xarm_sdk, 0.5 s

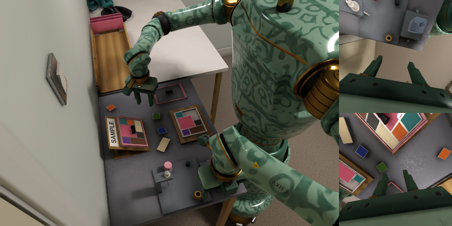R 499 -142 71, 0 0 -100, 86 -52 0, 41. L 381 300 132, 0 0 -100, -100 1 0, 70. Base. Camera 547 514 746, -14 -64 -76, -96 27 -5
right.set_servo_cartesian([498.8, -142.0, 70.9, -179.8, 0.1, 58.8])
right.set_gripper_position(319)
left.set_servo_cartesian([380.9, 300.3, 132.1, -179.9, 0.1, -90.3])
left.set_gripper_position(542)
base.move(0.0, 0.0, 0.0)

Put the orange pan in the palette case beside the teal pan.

right.set_servo_cartesian([591.2, -194.3, 66.7, -180.2, -0.1, 36.6])
left.set_servo_cartesian([381.0, 300.4, 132.0, -179.9, 0.1, -90.3])
